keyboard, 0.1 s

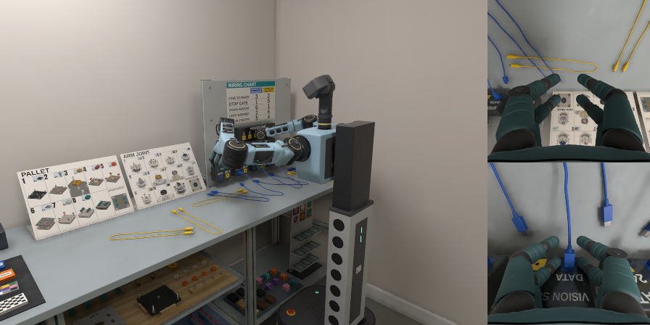R 86 553 1990, -7 100 7, -71 0 -71, 25, tips 19 -21 131, 19 20 131, -19 21 131, -19 -21 131. L -126 420 1547, -19 96 20, -73 0 -68, 24, tips 19 20 131, 19 -20 131, -19 -20 131, -19 20 131. Base. Camera 626, -1 25 97, 100 2 0

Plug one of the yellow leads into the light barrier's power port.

R> d1 r2 s1 x1
